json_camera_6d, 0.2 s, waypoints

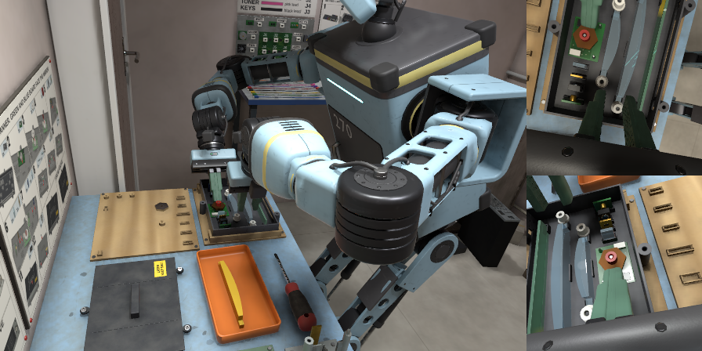R -114 55 958, 13 95 -28, -96 5 -28, 0. L -34 65 868, -17 66 73, 96 -6 28, 22. Base. Camera 1399, 9 -87 -48
{"right": {"position": [-0.114, 0.055, 0.958], "rotation": [0.252, -0.302, -0.919, -0.959, 0.053, -0.280], "gripper": 0.000}, "left": {"position": [-0.034, 0.065, 0.868], "rotation": [-0.229, -0.745, 0.626, 0.959, -0.061, 0.278], "gripper": 0.022}, "base": [0.000, 0.000, 0.000]}

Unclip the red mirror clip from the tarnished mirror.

{"right": {"position": [-0.115, 0.058, 0.960], "rotation": [0.251, -0.288, -0.924, -0.959, 0.055, -0.278], "gripper": 0.000}, "left": {"position": [-0.097, 0.034, 0.904], "rotation": [-0.175, -0.894, 0.412, 0.959, -0.061, 0.276], "gripper": 0.022}, "base": [0.001, -0.001, 0.001]}
